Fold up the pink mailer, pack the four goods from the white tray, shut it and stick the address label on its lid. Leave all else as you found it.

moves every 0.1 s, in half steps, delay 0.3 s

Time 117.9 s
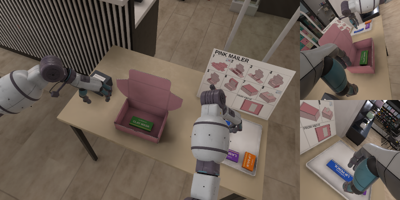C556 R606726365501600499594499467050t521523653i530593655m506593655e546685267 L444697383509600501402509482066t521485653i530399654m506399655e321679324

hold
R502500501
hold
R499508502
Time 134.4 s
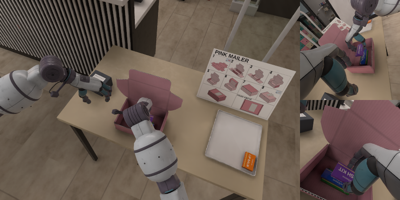C556 R497724375501600502534498594047t521522653i530589655m506589654e537708251 L443698383509600501402509481066t521485653i530399654m506399655e321679324

R498512499
hold
R500504500
hold
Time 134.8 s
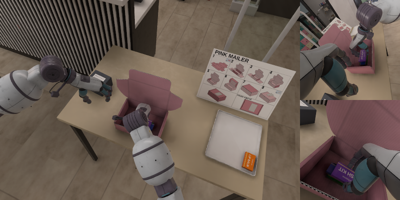C556 R496735376501600503534497594047t521522653i530589655m506589654e536711248 L444697383509600502402509482066t521485653i530399654m506399655e321679324

Rt500513498i500492498m500495498
Rt500504500i500497500m500498500
Rt500499500i500501500m500501500
hold
Rt500499500i500501500m500501500
Ri500501500m500501500
Rt500497500i500503500m500503500
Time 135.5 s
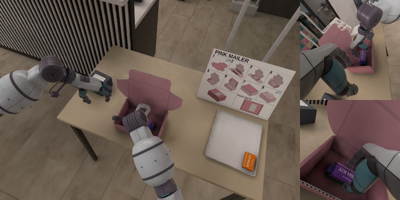C556 R496736376501600503534497594050t521520653i530590655m506590655e536711248 L444697383509600501402509482066t521485653i530399654m506399655e321679324

Rt500494500i500508500m500508500
Rt500495500
Rt500499500
Rt500502500
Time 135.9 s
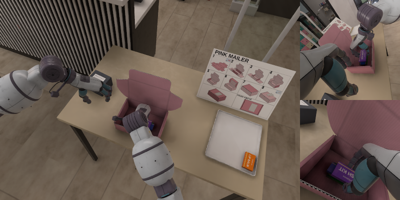C556 R496736375501600503534497594054t521518653i530592655m506592655e536711248 L444697383509600501402509482066t521485653i530399654m506399655e321679324

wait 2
R500498500
R500496500
R500488500
R501476498
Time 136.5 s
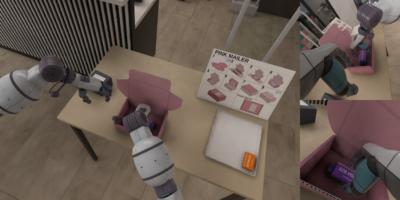C556 R496736375501600503534497594062t521517653i530598655m506599655e536711248 L444697383509600501402509482066t521485653i530399654m506399655e321679324

R500454500
R500434500
R499422502
R500424500
